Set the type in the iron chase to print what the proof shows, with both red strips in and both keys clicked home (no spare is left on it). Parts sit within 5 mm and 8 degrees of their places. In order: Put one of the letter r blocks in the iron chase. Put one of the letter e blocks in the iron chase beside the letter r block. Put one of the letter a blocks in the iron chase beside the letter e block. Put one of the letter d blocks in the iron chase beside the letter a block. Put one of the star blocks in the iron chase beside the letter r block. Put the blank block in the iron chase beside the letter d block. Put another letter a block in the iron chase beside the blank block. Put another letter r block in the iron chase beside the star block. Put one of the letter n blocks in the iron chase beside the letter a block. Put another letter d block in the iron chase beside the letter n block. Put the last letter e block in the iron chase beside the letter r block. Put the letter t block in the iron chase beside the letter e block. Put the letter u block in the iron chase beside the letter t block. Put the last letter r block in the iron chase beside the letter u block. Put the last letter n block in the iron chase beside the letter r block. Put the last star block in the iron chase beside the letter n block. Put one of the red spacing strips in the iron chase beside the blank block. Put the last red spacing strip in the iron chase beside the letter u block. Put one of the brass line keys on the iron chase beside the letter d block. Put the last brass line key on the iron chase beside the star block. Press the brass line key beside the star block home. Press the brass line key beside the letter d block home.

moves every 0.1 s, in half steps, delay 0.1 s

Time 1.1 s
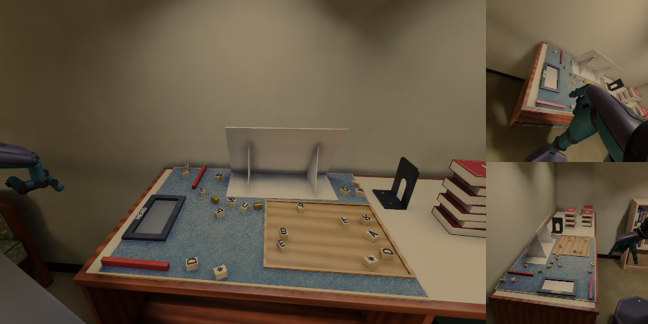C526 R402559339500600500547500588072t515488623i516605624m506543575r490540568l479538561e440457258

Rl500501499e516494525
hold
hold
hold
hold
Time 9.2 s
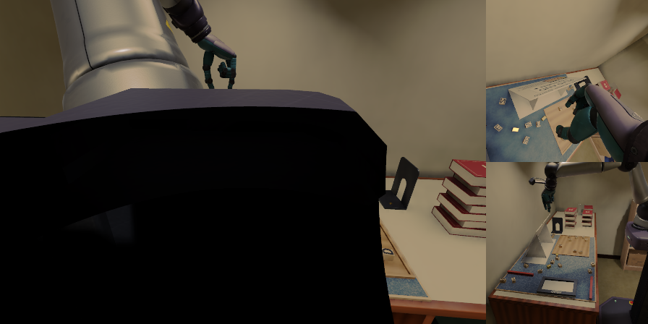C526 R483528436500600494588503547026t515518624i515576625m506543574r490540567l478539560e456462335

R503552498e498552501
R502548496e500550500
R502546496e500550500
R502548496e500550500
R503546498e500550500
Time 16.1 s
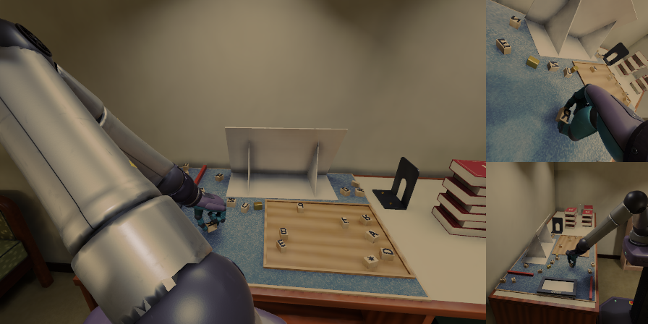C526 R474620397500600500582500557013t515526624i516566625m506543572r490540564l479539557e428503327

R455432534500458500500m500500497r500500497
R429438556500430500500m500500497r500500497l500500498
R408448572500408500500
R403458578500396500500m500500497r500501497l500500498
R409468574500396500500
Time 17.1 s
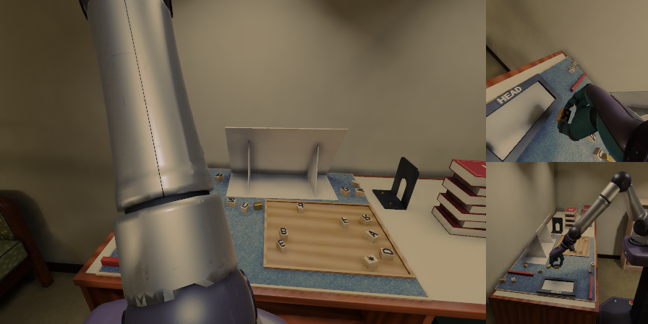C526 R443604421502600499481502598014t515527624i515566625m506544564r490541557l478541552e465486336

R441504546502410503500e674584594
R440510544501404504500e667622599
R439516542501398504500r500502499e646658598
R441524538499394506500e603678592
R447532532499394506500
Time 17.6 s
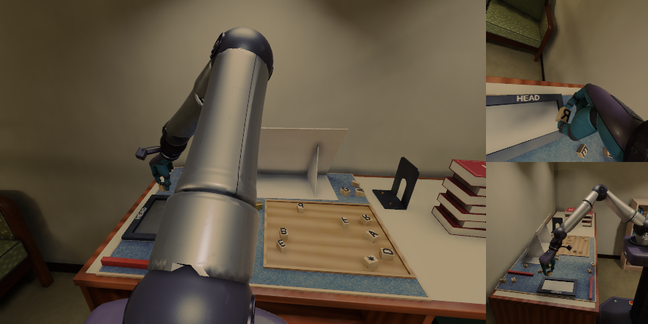C526 R430607431503600500421502562014t515527624i515566625m506545563r490543556l478542551e498505356

R455546522499406506500
R467558512501428504500
R481554503499454503500
R493534500
hold
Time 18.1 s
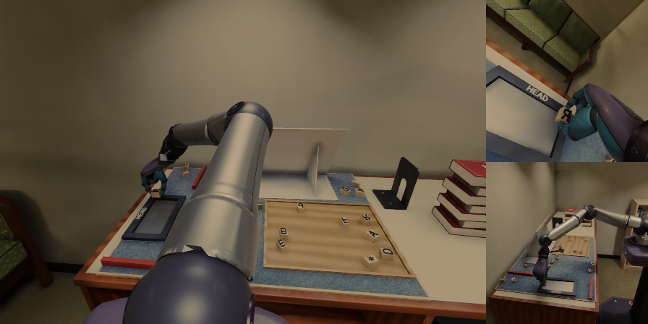C526 R422617435501600500400501510014t515527624i515566625m506545563r490543556l478542551e501536369

R501502497501498502500
hold
R501498497
R502498499
R503504501
R504512502
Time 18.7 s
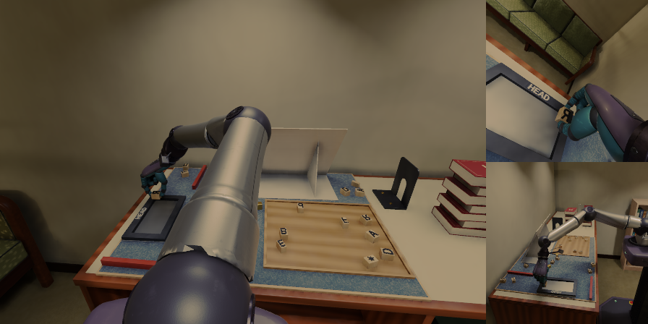C526 R421618435500600500400500508014t515527624i515566625m506545563r490543556l478542551e501539370

R503518501503502501500
R503520501
R499516503
R499510506500500500500
R497504507
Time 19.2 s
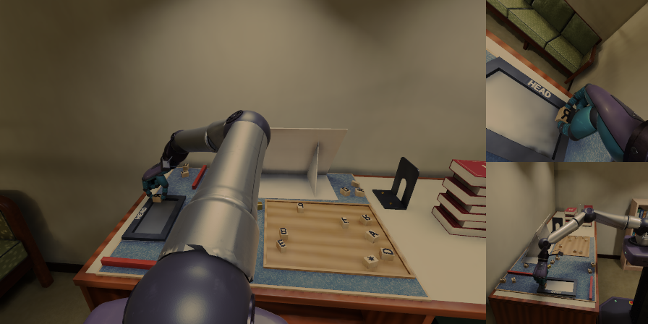C526 R422622436500600501400500509014t515527624i515566625m506545563r490543556l478542551e501541370

R497500507
hold
hold
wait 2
R502496499t501506499i501494499
R502494499t500501500i500501500
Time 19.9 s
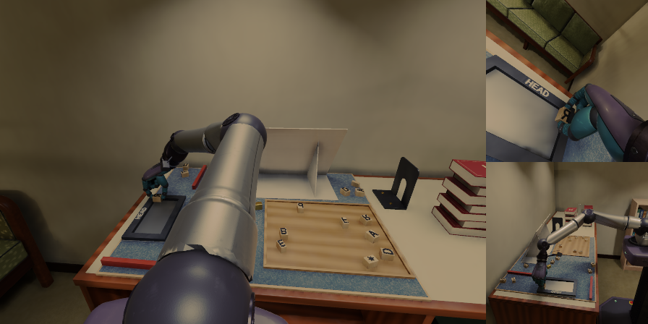C526 R421623437500600501400500509014t515526624i515566625m506545563r490543556l478542551e499542371

Rt500498500i500502500
R501494497t500496500i500504500
R501482497t500492500i500508500m500499503r500499502l500499501
R504466495500498500500m500500506r500496504l501497503
R515450490500492500500t500496500m500500506r500499504l500499504
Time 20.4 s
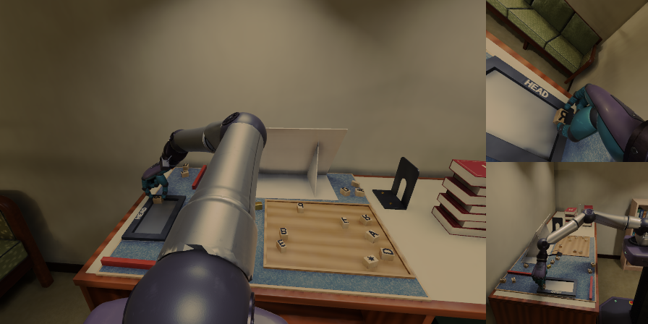C526 R421622438500600501400500509021t515522624i515571625m506544564r490543556l478542551e499542371

R535446480500482500500m500500506r500498504l500499503
R570458461500464500500m500499505r500500506l500501504
R601476443500444500500m500499504l501499504
R626490430500430500500r500500504l501499504e580506479
R638496422498424501500e578510477
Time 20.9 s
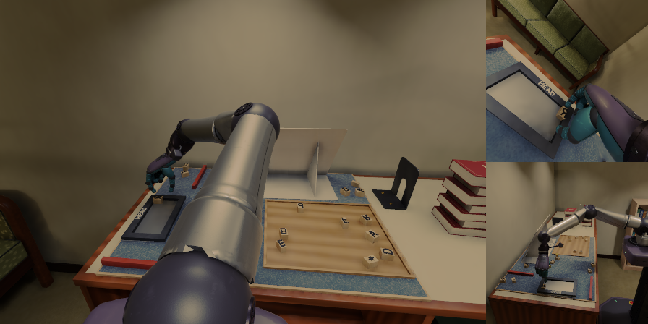C526 R431613432500600501400500490027t515518624i515576625m506543573r490540564l478540557e507537368

R641498420497422499500m500500501e573512476
R643498419497420499500e565504475
R644500420497420499500e557498474
R644500420497420499500e555492471
R643500419497420499500e555486467
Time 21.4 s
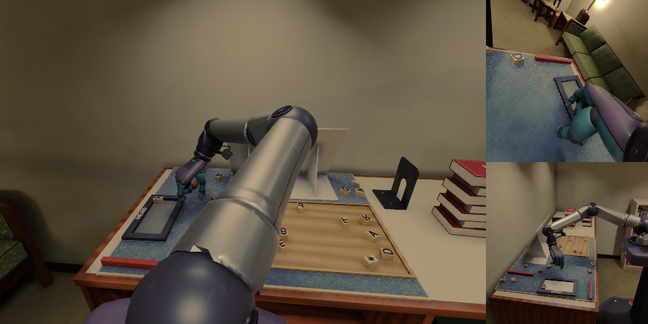C526 R460612416499600501422500437027t515518624i515576625m506543574r490540566l479539559e523537362

R641500420499420498500e554480462
R641498420499420498500e554474458
R641498420499420498500e554474455
R643500419499420498500e556470447
R643500419498420497500e555468442
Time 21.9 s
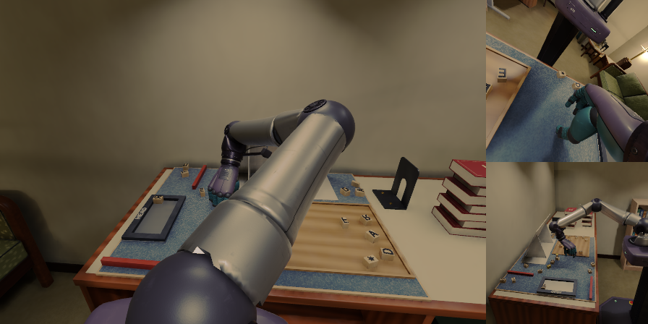C526 R491612399499600501470501405027t515518624i515576625m506543574r490540566l479539559e536532353

R641500420498422497500
R633502425498426497500
R608516439499438498500
R578528454499454498500
R545526473499474498500
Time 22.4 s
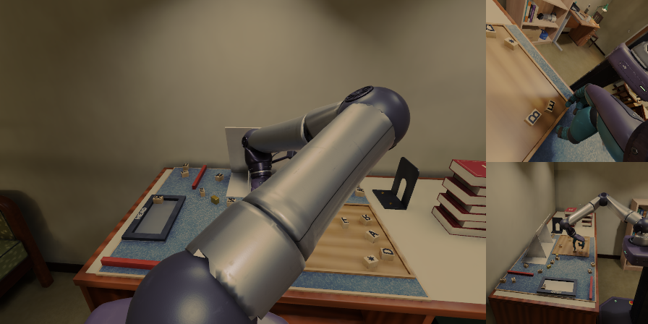C526 R519613383500600501525501403027t515518624i515576625m506543574r490540566l479539559e548524339

hold
hold
hold
hold
hold
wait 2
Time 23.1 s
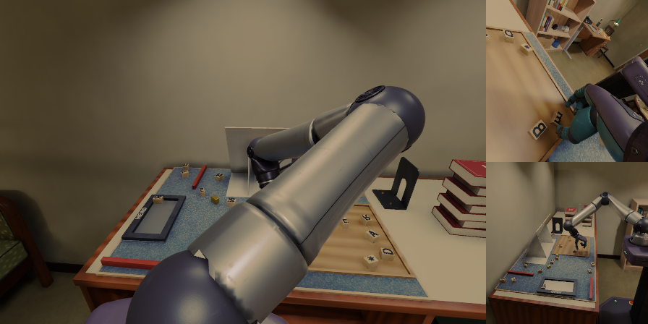C526 R525617380500600500536500407027t515518624i515576625m506543574r490540566l479539559e550524337

R498500497
hold
hold
R499498498
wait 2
R499514498e505518504
R501532497
R502542499
R502542499500502500500
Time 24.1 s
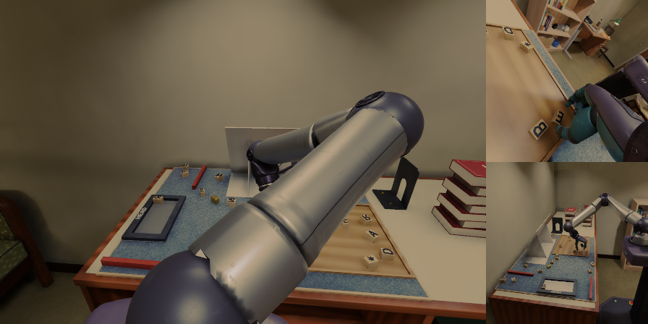C526 R525620380500600500536500407027t515518624i515576625m506543574r490540566l479539559e550526337

R500528500
hold
hold
hold
Rt500505500i500495500
R501500497
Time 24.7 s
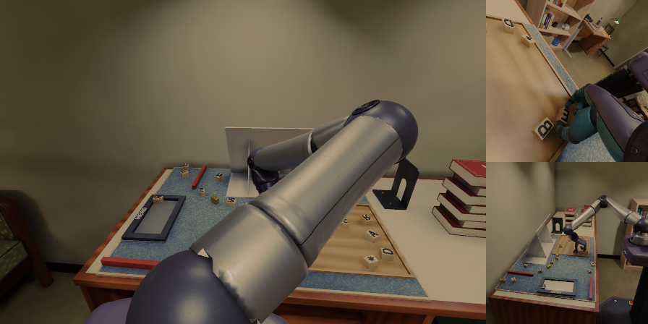C526 R525625380500600500535500406027t515518624i515576625m506543574r490540566l479539559e550530339

Rt500505500i500495500
Rt500504500i500495500
R499500498t500504500i500495500
Rt500504500i500495500
Rt500504500i500494500
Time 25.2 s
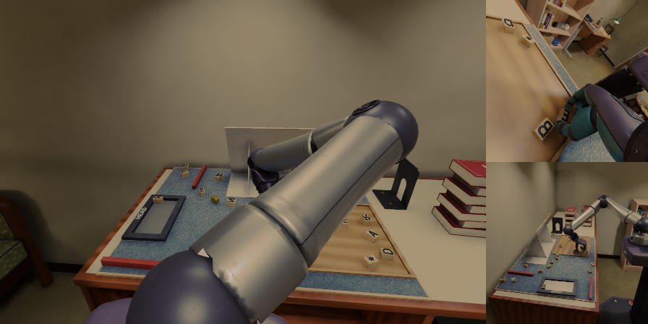C526 R525625380500600500535500406016t515525624i515568626m506543574r490540566l479539559e550530339

R499494498t500502499i500497499
R499470498t501506499i501492498m500500498r500500499l500501499
R497444499t501512497i502488496m500500497r500500497l501500497
R486430504500506500500t501513497i502488497m500500497e493466490
R468436514500518500500t501514497i502487497m500500497r500500497l501501497e488478503
R434456531500538500500i501488497m500500497r500500497l501501497e474500529
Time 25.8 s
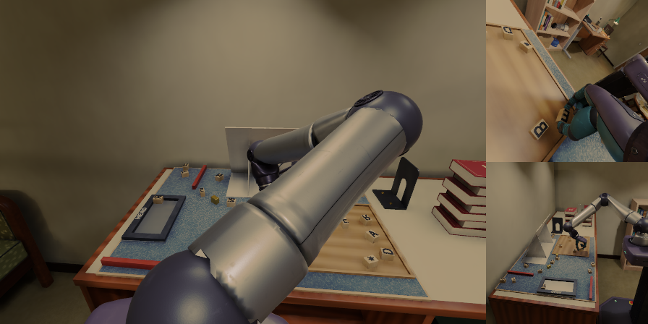C526 R525617380500600500534500406014t515526624i516566625m506543572r490540563l479539557e550525338

R400474548500556500500m500500497e460518552
R375490560500568500500i501487496m500500497r500500497l500500498e452532565
R361496565500574500500e447536566
R356500565500578500500m500500497r500501497l500500498
R356500565501580502500
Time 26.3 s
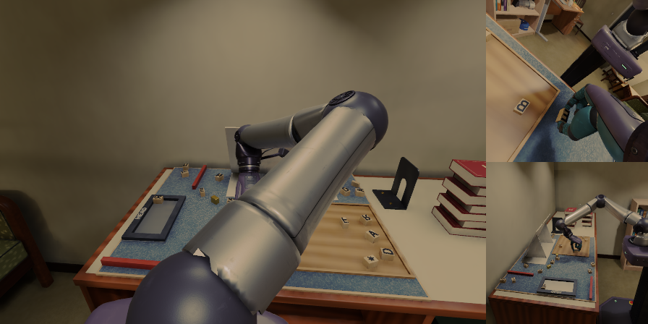C526 R504612390501600500495500400014t515526624i515566625m507543567r490540560l479540554e542528347

R357500567501580502500m500500497r500501498l500501498
R360498568501580502500
R358500569501580502500e450526540
R358500569501580502500m500501499r500501499l500501499
R357500567501580502500
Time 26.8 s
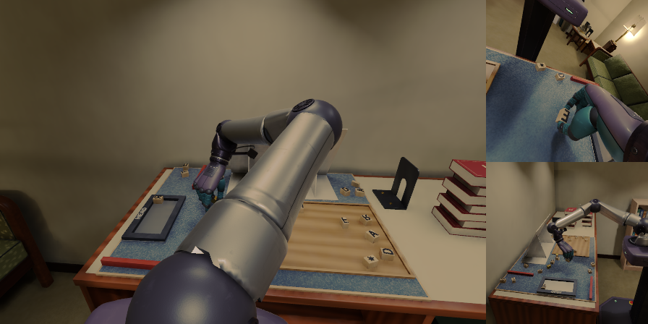C526 R473612405501600499440500420014t515526624i515566625m507543564r490541557l478541551e529534358

R357498567503580501500
R357498567503580501500m500501499r499501499
R360498568503578501500
R362500566503578501500
R370504564504574502500
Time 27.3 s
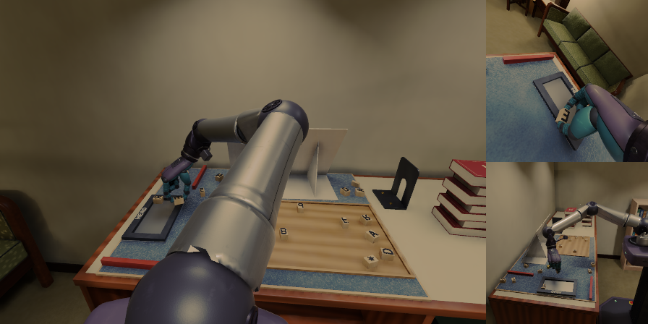C526 R442612420501600499406501467014t515526624i515566625m507545563r490543556l478542550e516534365

R397520551504560502500e437502517
R429534534504542502500e455518515
R463530517
R487518506503510501500
R498504501
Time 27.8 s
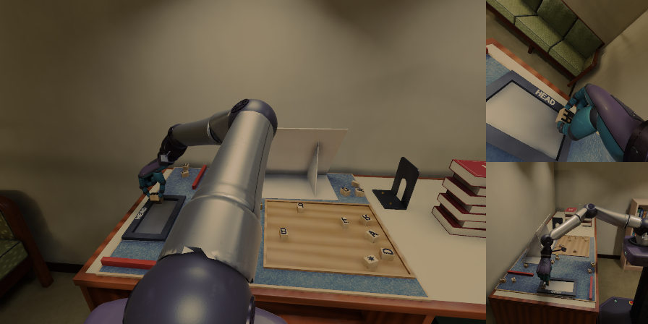C526 R421616430500600499400500506014t515526624i515566625m507545562r490543556l478542550e503535369

hold
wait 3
R503496498
hold
hold
R503498498t500513497
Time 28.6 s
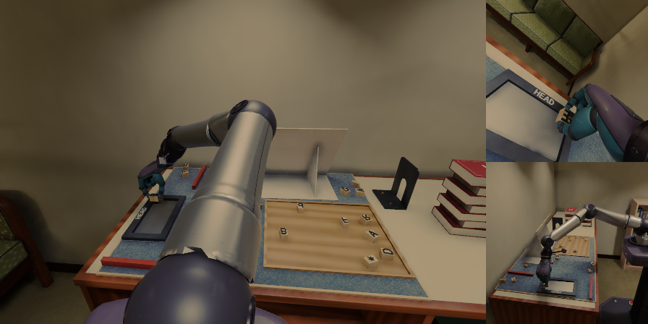C526 R421617431500600500400500508014t515526624i515566625m507545562r490543556l478542550e503535369

hold
hold
R503508498
R503518498
R503526498502502499500
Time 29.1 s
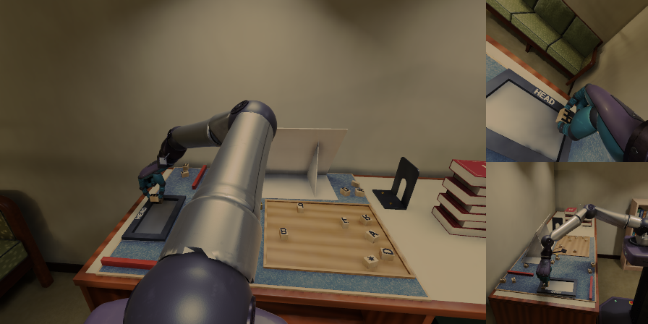C526 R421618431500600500400500508014t515526624i515566625m507545562r490543556l478542550e503536369

R502526499
R499520503
R499512506
R498504508
R499500506
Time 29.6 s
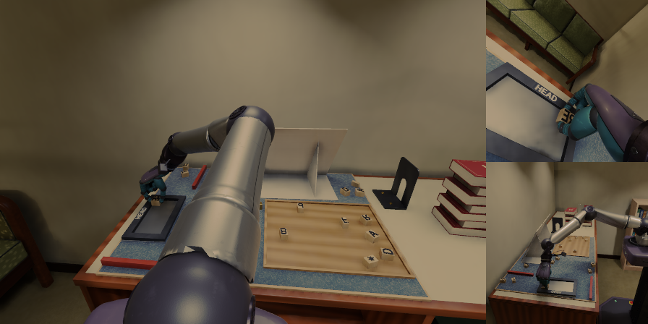C526 R421622432500600500400500509014t515526624i515566625m507545562r490543556l478542550e502538370

hold
hold
hold
Rt501510498i502491498
R501496497t500503499i500497499
Rt500499500i500501500
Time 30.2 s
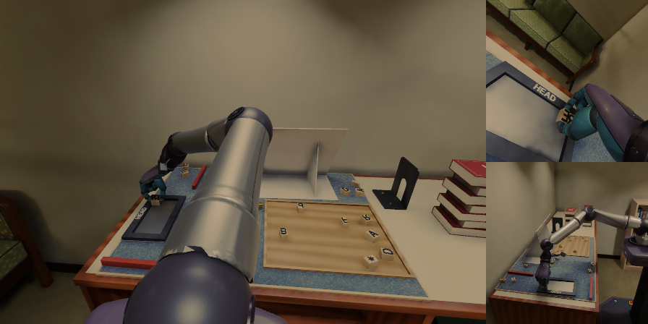C526 R421622432501600500400500509015t515526624i515566625m507545562r490543556l478542550e501539370

R502494499t500497500i500503500
R502480499t500495500i500505500
R503464498t500491500i500509500m500499505r500500503l500499504
R516450495500502500500t501494500i500507500m500498507r500499504l500499503
R534448490500506500500t501497500m500498508r500498507l501498506
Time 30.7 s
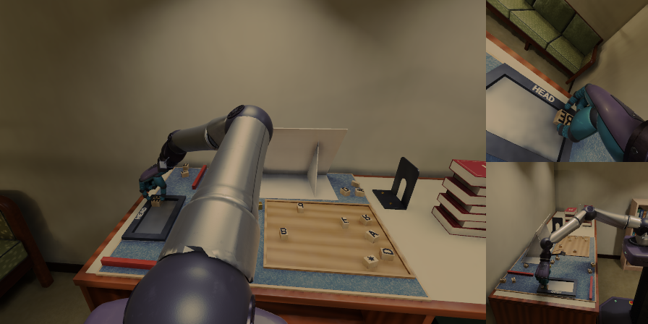C526 R421620432501600500400501509023t514520624i515572625m507545563r490543556l478542551e502537370

R569460481500512500500m500500506r500499504l500499502
R604474473501518502500t500501500m500500505r500501504l501498503
R633488466501522502500r500500502l501499503
R644494461500524500500r500500502l501500504
R646498460500524500500l501500502
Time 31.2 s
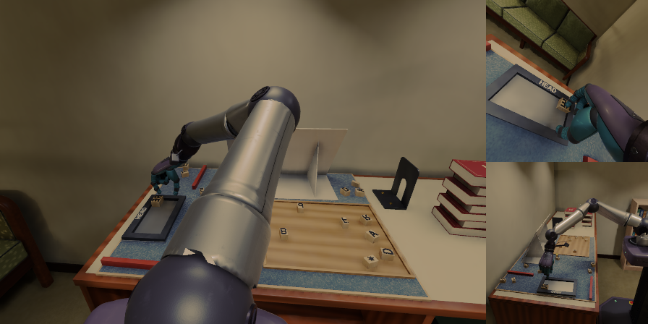C526 R437612429500600501402500518027t515518624i515576625m507543573r490542564l479539557e516527363

R647498459498524501500r500500501l500500501e600472430
R648500460498524501500r500499501e597478425
R648498460499526498500e590482422
R647500461499526498500r500499501e581482419
R647498461500526500500e574484416
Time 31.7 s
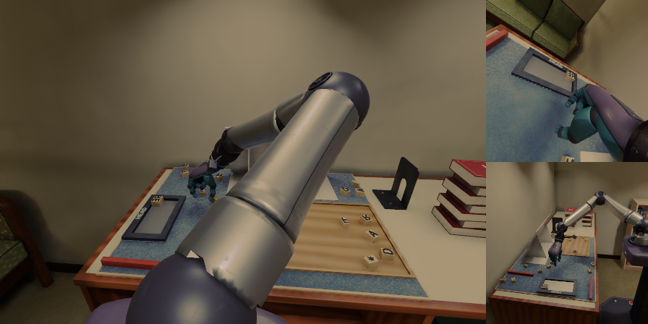C526 R469612420500600501407500536026t515518624i515576625m507543574r490540565l478539559e538520347

R647498461500524500500e567488416
R647498461498524501500
R646500460498524501500
R647500461500526500500
R646498460499526498500
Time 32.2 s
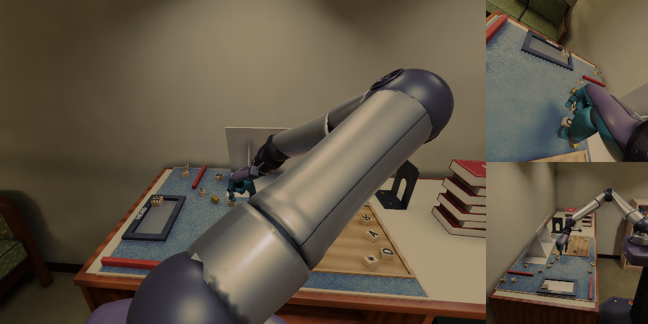C526 R501612412500600501415500553026t515518624i515576625m507543574r490540566l478539559e553518328

R647498461499526498500
R647498461499526498500
R647500461500524500500
R647500461500524500500
R647500461500526500500
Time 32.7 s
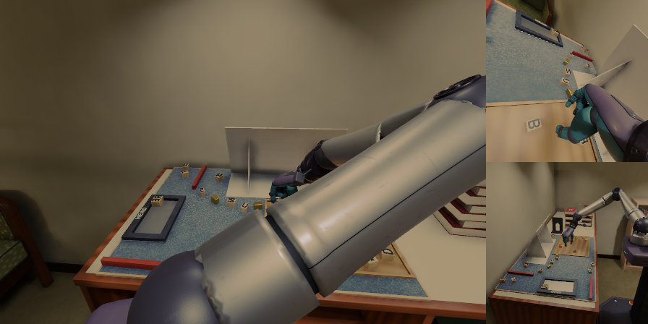C526 R533612404500600500427500569026t515518624i515576625m507543574r490540566l478539559e561518311

R646500460500526500500
R646498460500526500500
R646498460500526500500e519526456
R644498461499524498500e518528462
R642500462499524498500
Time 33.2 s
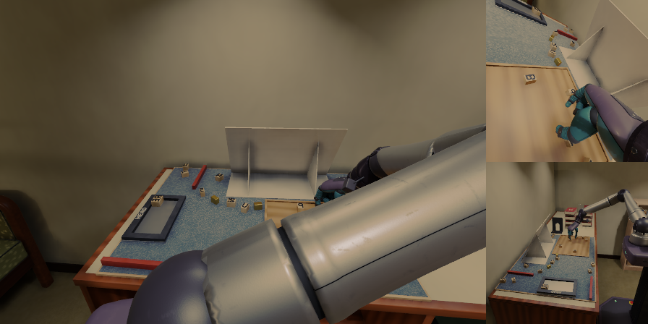C526 R565612396500600500442499581026t515518624i515576625m507543574r490540566l478539559e566522298

R635502465499524498500
R609516469500520500500
R577526479500514500500
R540524488
hold
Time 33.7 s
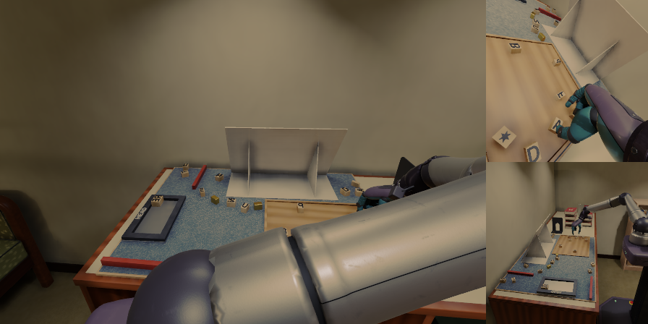C526 R592615389499600500455500589026t515518624i515576625m507543574r490540566l478539559e569529294

R502502496
hold
hold
hold
hold
R497498499
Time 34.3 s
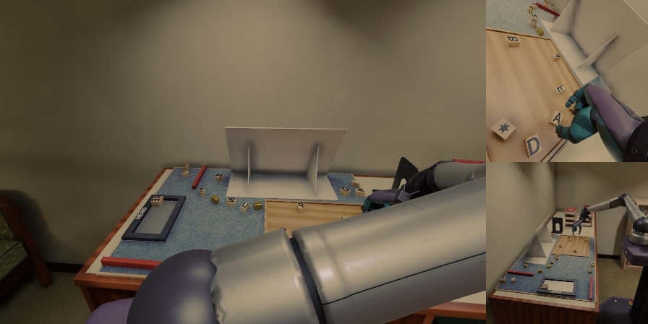C526 R594617388500600500456500590026t515518624i515576625m507543574r490540566l478539559e570531294

R496498501
hold
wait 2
R495514496500502500500
R496530493500504500500
R496542493
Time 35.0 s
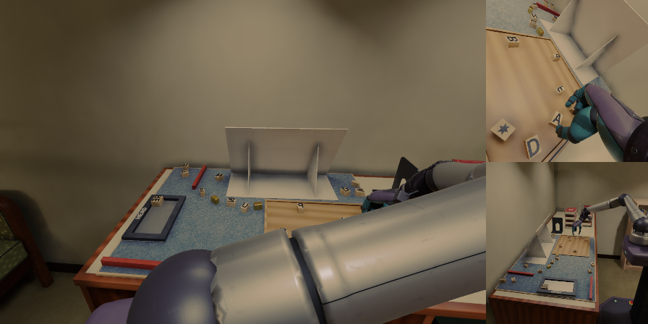C526 R593617389500600500457500590026t515518624i515576625m507543574r490540566l478539559e570531295

R497540495
R499526498
R499512498
hold
hold
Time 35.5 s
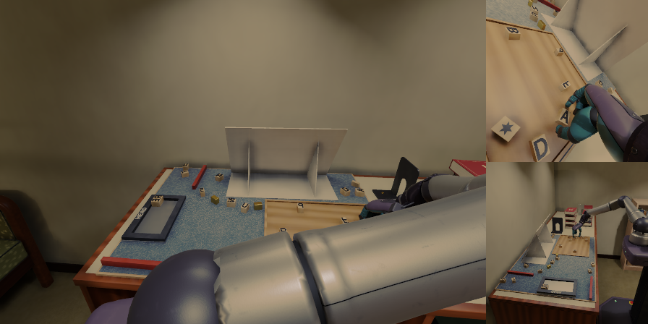C526 R593624388500600500458500591026t515518624i515576625m507543574r490540566l478539559e571534295

hold
Rt500505500i500495500
R497500499
Rt500505500i500495500
Rt500504500i500495500
Rt500504500i500495500
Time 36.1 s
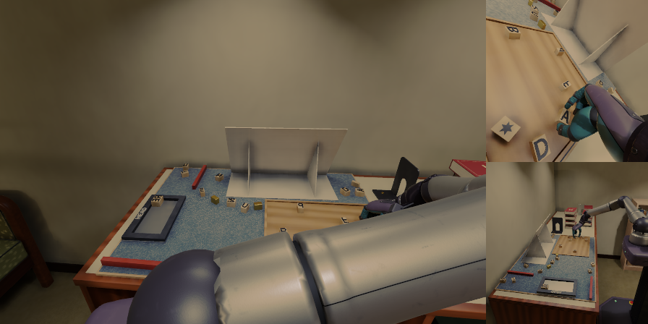C526 R593625388500600500458500591019t515523624i515571625m507543574r490540566l478539559e571535295

Rt500504500i500495500
Rt500505500i500494500
R499494498t500503499i500496499
R499470498t500508498i501492498m500500498r500501498l501501499
R496442498t501512496i502488496m500500497r500500497l501500497
R482428502500498500500t501513497i502488497m500500497
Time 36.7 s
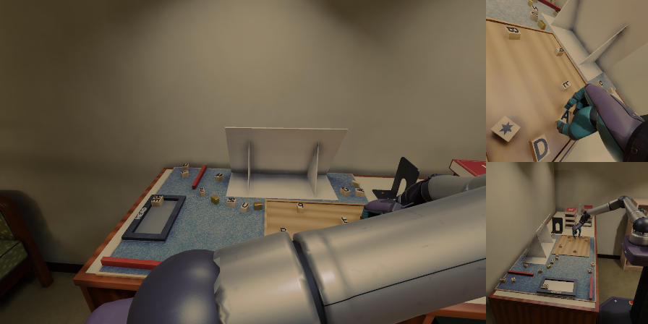C526 R593624388500600500458500591014t515525625i515567626m507543574r490540566l479539559e570534295

R461434506500494500500t501514497i502487497m500500497r500500497l501500497
R422454515500486500500m500500497r500500497l501501497
R384474523500480500500m500500497
R357488529500474500500t501513497i502486496m500500497r500500497l500500498e487470516
R344496532500472500500m500500497l500500498e486474523
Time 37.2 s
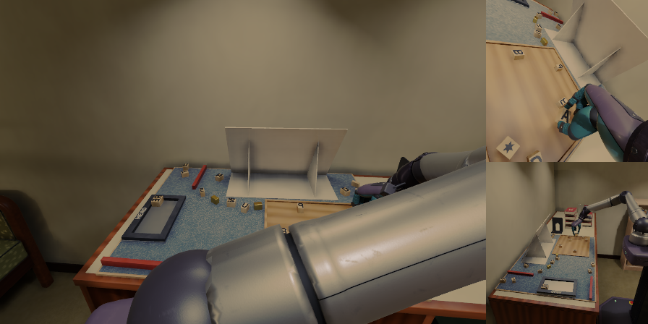C526 R582612391500600500452500588013t515527624i516567626m507543569r490540561l479540555e567524294

R342498532500472500500e486478533
R340498533500472500500i501486496m500500497r500501498l500501498
R339498531500472500500
R339498531501472502500
R339498531501472502500m500501499r500501499l500501499
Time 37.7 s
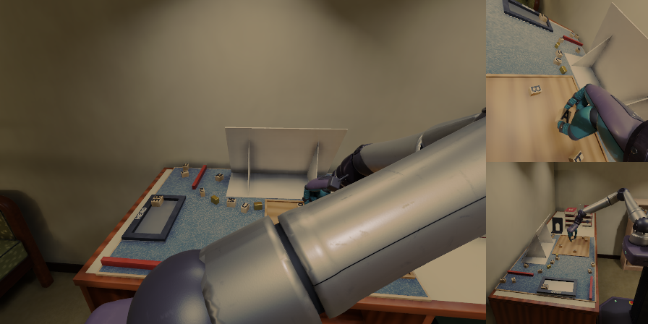C526 R548612398500600499435501576013t515527624i515566626m507543564r490541558l479540552e564518302

R340498533501472502500
R340498533500472500500
R340498533500474500500m500501499r499501499
R339498531500472500500
R339498531501472502500
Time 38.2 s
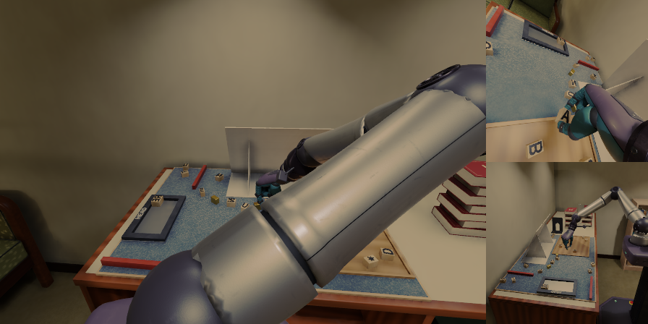C526 R514612406500600499420500560014t515526624i515566626m507544563r490542557l478541551e557515318

R342498532501472502500
R342498532503472501500
R342498532502472499500e431516593
R341498530500472500500
R342498532500474500500
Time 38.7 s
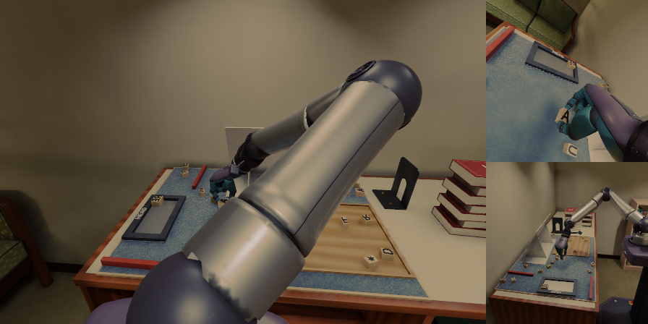C526 R479612413500600500409500542014t515526624i515566626m507545562r490542556l478541551e544516338

R342498532501474502500
R340500533501472502500
R342500532501472502500
R344500532500472500500
R352502530502474499500
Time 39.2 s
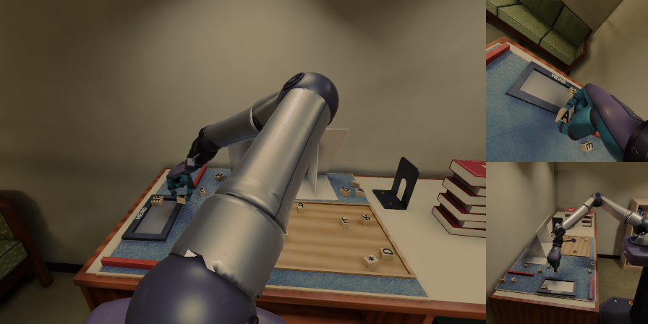C526 R445612421500600499403500523014t515526624i515566626m507545562r490542556l478541551e524522357

R381518523503480501500
R419532515503486501500
R459530507
R484516501
hold
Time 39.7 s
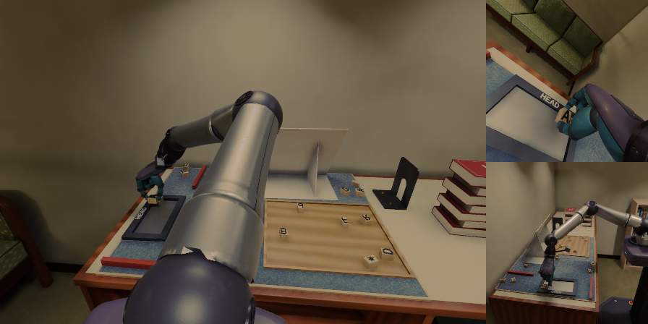C526 R421616426500600500400500509014t515526624i515566626m507545562r490542556l478541551e505531367

hold
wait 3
R503498498
R506498498
hold
hold
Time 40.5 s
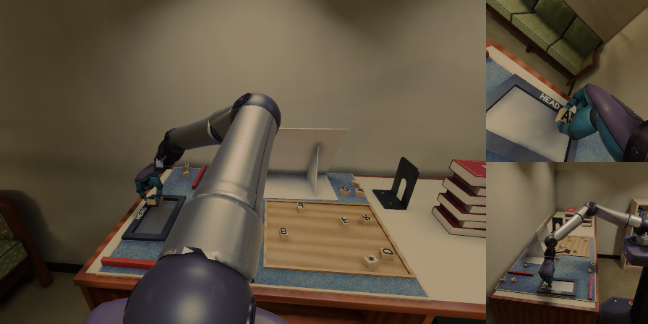C526 R421617426500600500400500508014t515526624i515566626m507545562r490542556l478541551e505532368

hold
R504508495
R505518492
R505526492
R502526496
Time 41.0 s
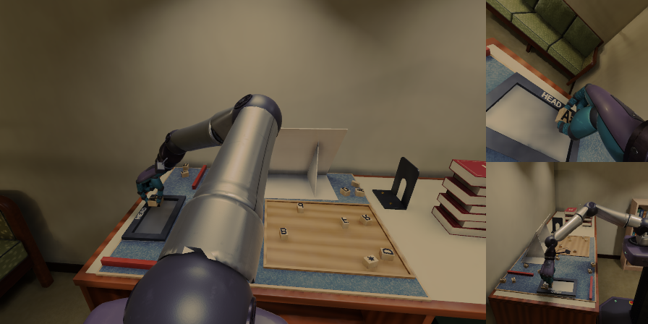C526 R421619426500600500400500508014t515526624i515566626m507545562r490542556l478541551e505532368

R500520500
R499512506
R497504507
R497498507
hold
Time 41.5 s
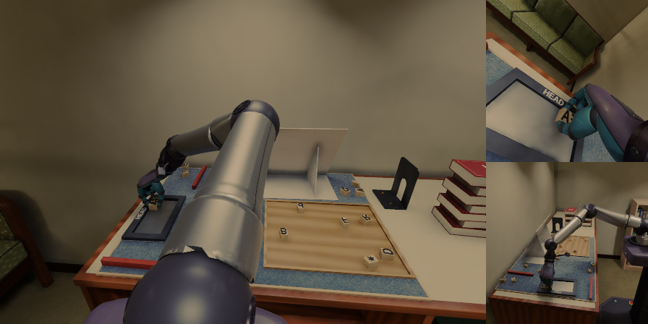C526 R421623426500600500400500508014t515526624i515566626m507545562r490542556l478541551e505535369

hold
R502498499
Rt500513497r500501499
hold
hold
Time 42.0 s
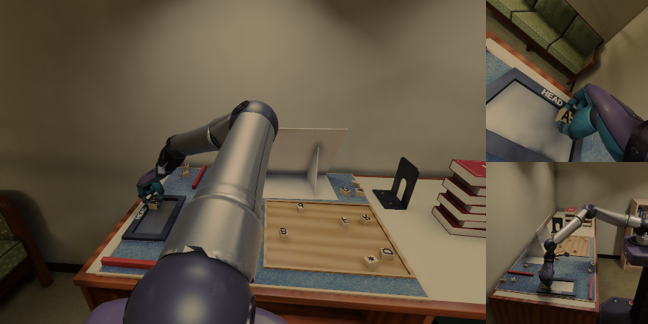C526 R421622427500600500400500508014t515526624i515566626m507545562r490543556l478541551e504536369

Rt500507498i501493498
R503496498t501500500i500500501r500499500
Rt500498500i500502500
R502494499t500496500i500504500
R501480497t500491500i500509499m500499503r500499502l500499501
